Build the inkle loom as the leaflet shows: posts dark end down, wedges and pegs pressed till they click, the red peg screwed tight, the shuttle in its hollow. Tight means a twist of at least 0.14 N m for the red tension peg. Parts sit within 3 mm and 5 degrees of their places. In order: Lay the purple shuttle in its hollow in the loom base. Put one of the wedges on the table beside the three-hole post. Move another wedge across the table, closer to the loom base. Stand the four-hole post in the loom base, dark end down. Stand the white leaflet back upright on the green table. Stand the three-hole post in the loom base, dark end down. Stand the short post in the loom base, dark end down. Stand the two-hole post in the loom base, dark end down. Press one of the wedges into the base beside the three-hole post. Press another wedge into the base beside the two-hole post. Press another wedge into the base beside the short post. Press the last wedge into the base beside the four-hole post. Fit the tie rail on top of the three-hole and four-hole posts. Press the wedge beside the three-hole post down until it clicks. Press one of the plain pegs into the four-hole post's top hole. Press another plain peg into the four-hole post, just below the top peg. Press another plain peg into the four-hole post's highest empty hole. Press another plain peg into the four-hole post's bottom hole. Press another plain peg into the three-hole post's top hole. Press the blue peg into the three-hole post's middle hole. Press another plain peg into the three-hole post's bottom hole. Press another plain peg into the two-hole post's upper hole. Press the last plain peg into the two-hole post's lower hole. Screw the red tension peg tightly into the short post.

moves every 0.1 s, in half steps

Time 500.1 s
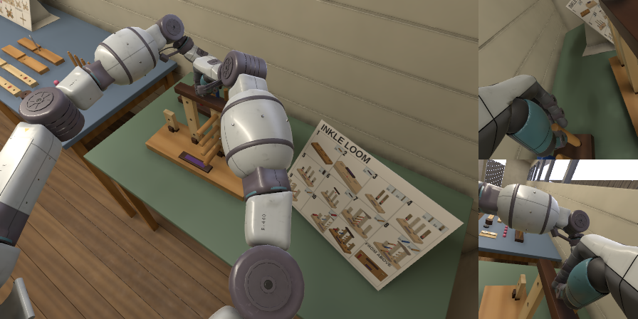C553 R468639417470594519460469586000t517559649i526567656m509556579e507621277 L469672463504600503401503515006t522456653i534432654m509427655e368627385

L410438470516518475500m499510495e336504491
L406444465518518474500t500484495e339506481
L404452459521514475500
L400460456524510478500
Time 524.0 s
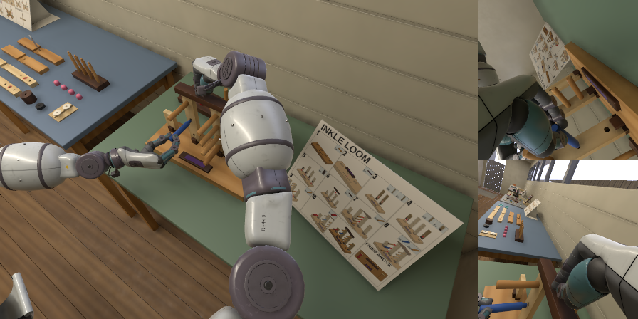C553 R468639416471594520460469586000t515561648i526567656m509556579e507621277 L438676401556503583417500556006t521457653i533433654m509429655e278646348

L505506513
R501542515 L505506513i499503499m499513493
L505508513
L507508512e505492507
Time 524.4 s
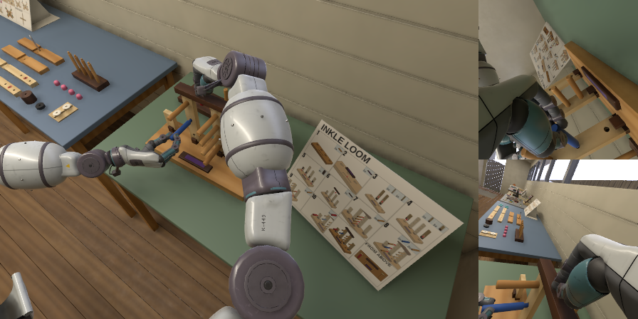C553 R468639416471594520460469586000t515561648i526567656m509556579e507621277 L438676402557503582418500557006t521457653i533433654m509429655e278646348

L505508513e505488507
L505508513e502488506
L505508513
hold
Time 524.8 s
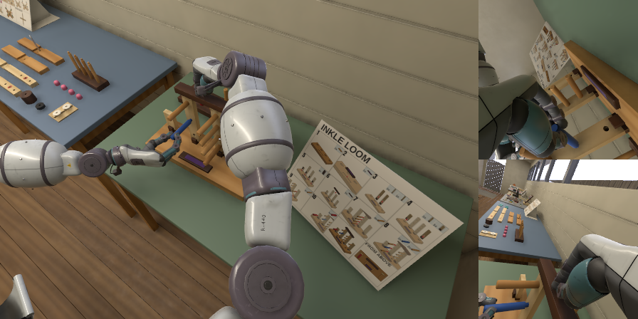C553 R468639416471594520460469586000t515561648i526567656m509556579e507621277 L439676403557503582418500557006t521457653i533433654m509429654e279644349

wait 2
L504508511
hold
L507508512
L507506514
L508506516
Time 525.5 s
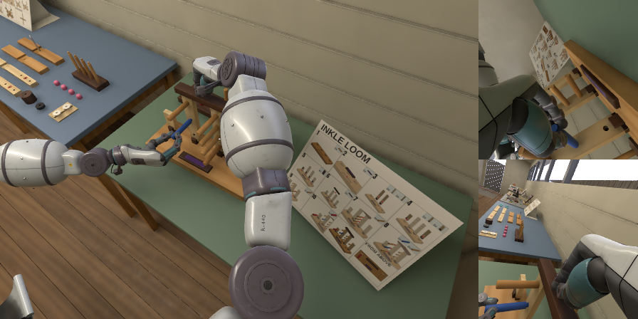C553 R468639416471594520460469586000t515561648i526567656m509556579e507621277 L439676404557503582418500557006t521457653i533433654m509429654e280644350

L506506517
L506508515
L508508516
L509508518
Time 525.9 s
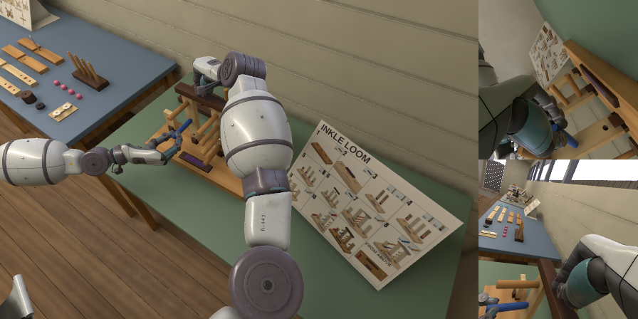C553 R468639417471594520460469586000t515561648i526567656m509556579e507621277 L440676404557503582418500557006t521457653i533433654m509429654e280644350

L509506518
L510506520
L510506520
L510508522
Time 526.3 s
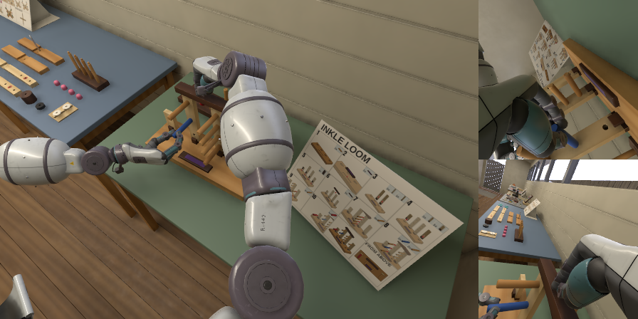C553 R468639417471594520460469586000t515562648i526567656m509556579e507622277 L440676405557503582418501557006t521457653i533433654m509429654e281644351

L510508522
L510508522
L510508522
hold
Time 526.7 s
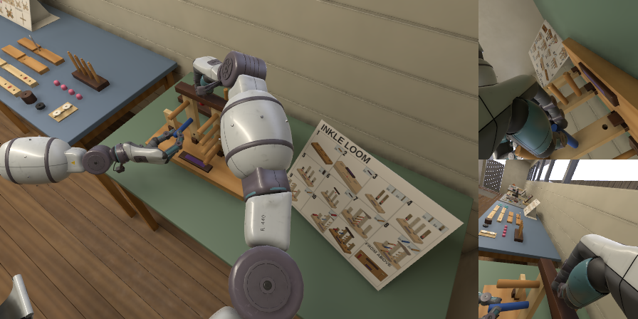C553 R469639417471594520460469586000t514562648i526567656m509556579e507622277 L441676406557503582418500557006t521458653i533433654m509429654e282644352

L501508508
L501508508
hold
hold
hold
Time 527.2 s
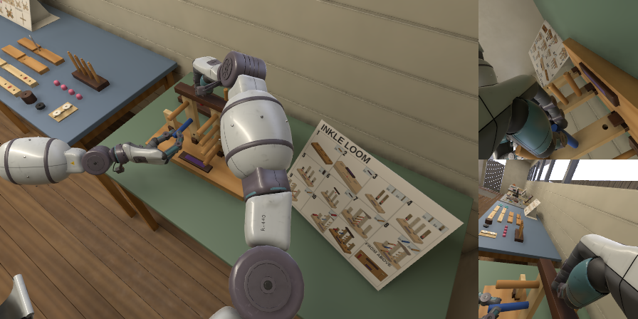C553 R468639417471594520460469586000t515562648i526567656m509556579e507622277 L441676405557503582418500557006t521458653i533433654m509429654e281644351

hold
Lt499491498i500501500m499507497
Lt500499500i500501500m500501500
Lt500501500i500499500m500499500
hold
Lt500501500i500498500m500499500
Lm500499500
Lt500504500i500495500m500495500
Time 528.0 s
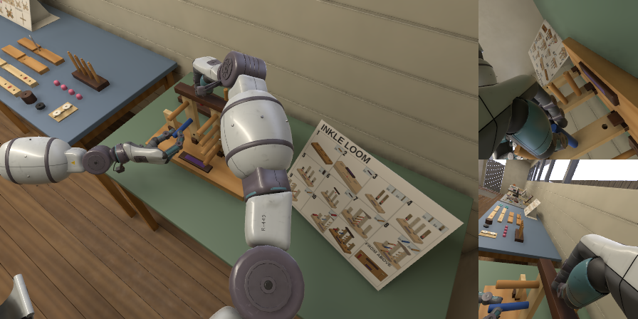C553 R468639417471594520460469586000t515562648i526567656m509556579e507622277 L441676406557503582418500557011t521460653i533431655m509427654e281644351

Lt500508500i500491499m500491500
Lt500508500i500485500m500490500
Lt500504500i500490500m500494500
Lt500499500m500499501
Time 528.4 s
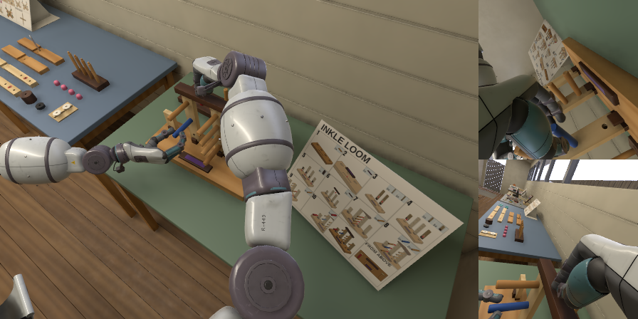C553 R468639417471594520460469586000t515562648i526567656m509556579e507622277 L441676406557503582418500557030t521468653i533418654m509417654e281644352

Lt500498500m500501500
Li500501500
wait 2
L490506491t500501500i500499500m500498500
L479502474499500498500
